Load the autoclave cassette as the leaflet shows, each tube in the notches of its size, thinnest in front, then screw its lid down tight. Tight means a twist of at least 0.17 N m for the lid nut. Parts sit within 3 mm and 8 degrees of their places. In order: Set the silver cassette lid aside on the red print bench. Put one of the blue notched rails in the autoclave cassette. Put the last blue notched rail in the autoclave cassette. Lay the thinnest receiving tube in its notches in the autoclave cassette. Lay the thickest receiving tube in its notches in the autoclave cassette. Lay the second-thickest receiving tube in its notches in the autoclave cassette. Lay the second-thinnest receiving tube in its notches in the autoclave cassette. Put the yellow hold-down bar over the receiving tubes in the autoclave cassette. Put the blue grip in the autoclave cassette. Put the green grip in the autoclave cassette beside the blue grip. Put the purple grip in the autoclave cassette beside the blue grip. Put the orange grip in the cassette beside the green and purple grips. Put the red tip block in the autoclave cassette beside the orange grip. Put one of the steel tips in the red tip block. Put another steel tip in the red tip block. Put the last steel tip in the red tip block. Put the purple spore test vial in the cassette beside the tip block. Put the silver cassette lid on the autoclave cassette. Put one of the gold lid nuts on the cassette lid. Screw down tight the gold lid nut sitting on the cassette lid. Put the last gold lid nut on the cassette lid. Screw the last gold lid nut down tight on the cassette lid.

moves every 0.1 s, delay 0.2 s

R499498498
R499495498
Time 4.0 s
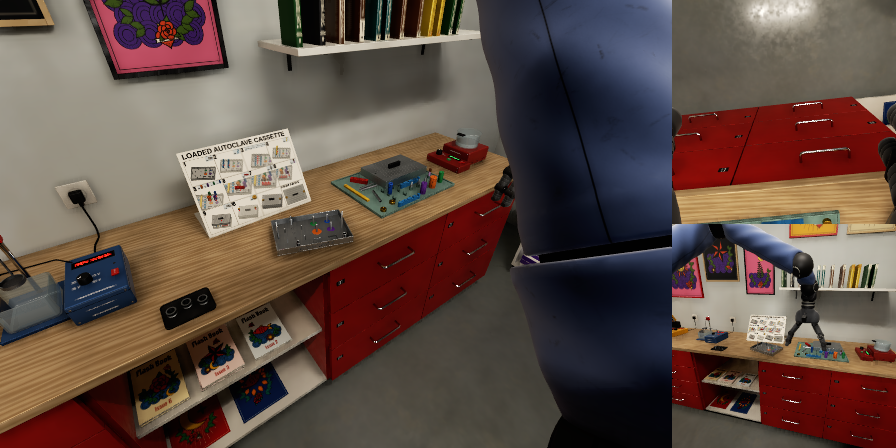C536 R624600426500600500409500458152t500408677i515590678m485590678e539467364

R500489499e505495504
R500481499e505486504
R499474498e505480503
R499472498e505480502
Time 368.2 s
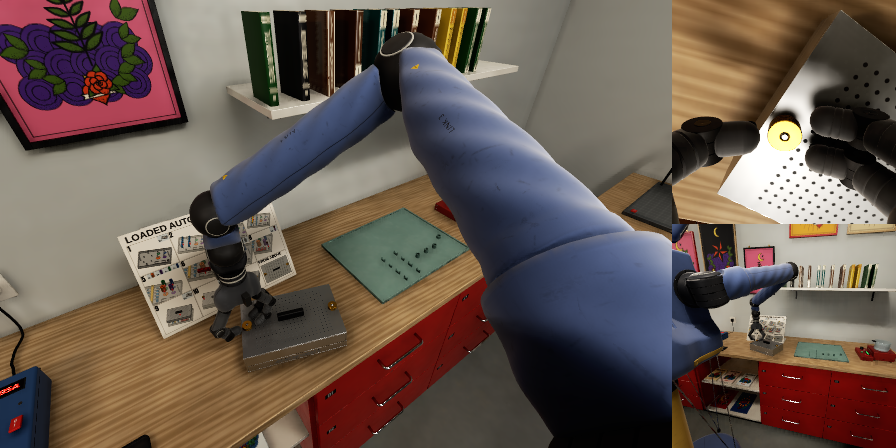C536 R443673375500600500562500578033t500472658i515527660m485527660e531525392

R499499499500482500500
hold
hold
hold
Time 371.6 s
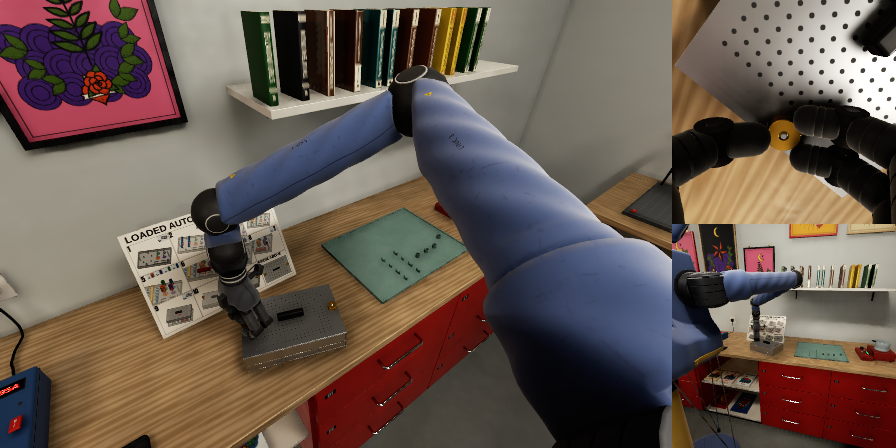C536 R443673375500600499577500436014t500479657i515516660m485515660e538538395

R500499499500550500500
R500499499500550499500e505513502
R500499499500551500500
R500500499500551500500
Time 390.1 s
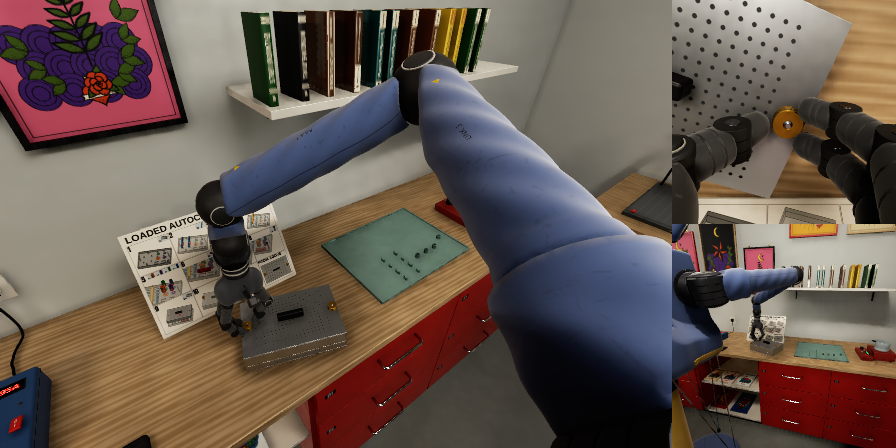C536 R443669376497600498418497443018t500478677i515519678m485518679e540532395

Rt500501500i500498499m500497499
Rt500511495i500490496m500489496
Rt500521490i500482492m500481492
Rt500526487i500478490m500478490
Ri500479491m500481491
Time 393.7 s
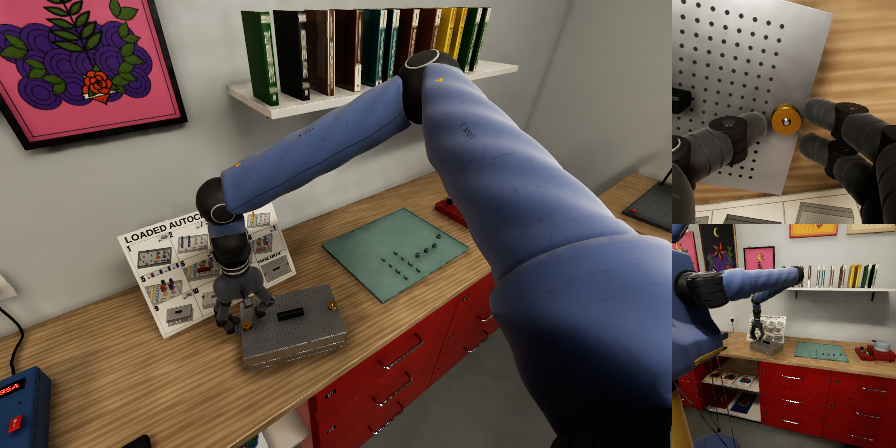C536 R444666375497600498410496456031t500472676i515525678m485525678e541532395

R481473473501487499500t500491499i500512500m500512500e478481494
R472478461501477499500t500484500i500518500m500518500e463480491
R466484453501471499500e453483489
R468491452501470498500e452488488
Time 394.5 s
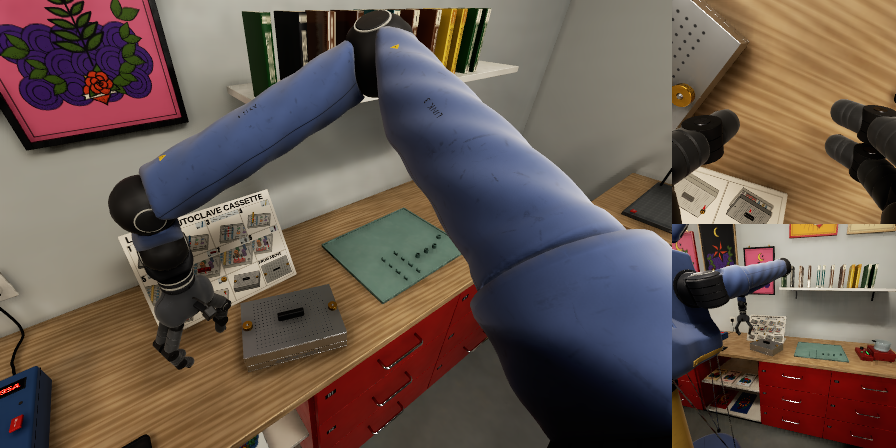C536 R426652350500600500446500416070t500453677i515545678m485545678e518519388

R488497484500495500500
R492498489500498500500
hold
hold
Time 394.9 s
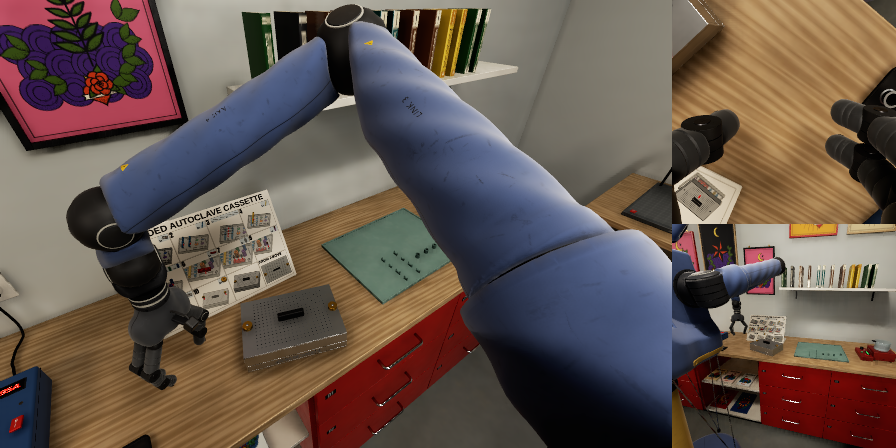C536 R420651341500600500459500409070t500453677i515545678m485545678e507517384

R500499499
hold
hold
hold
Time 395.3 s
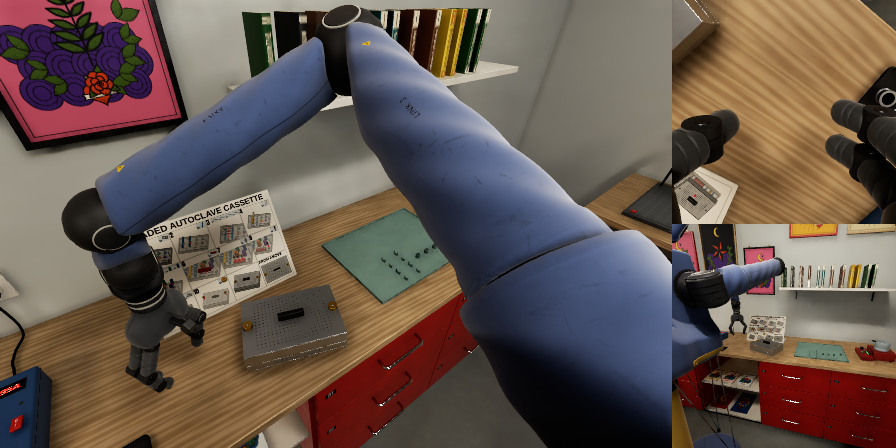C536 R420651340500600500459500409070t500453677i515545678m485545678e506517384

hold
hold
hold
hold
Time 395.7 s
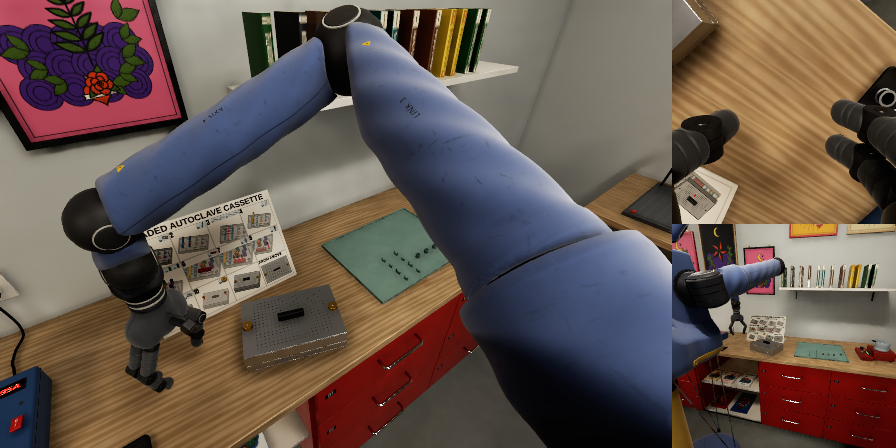C536 R420651340500600500459500409070t500453677i515545678m485545678e506517384

hold
hold
hold
hold
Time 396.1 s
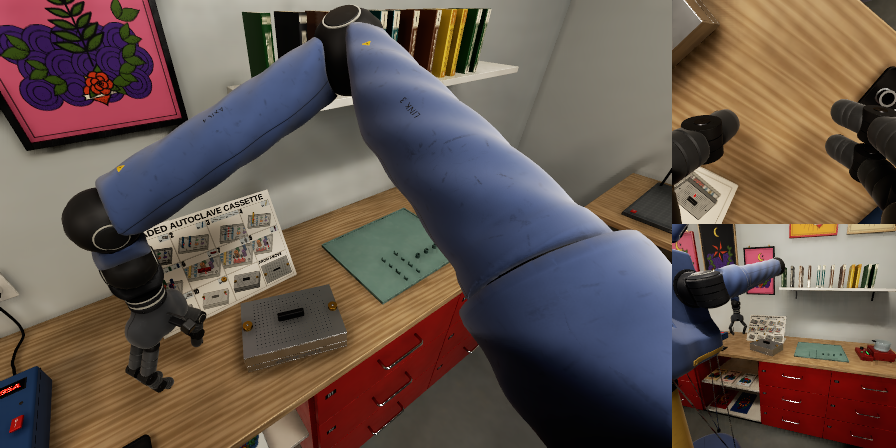C536 R420651340500600500459500409070t500453677i515545678m485545678e506517384

done
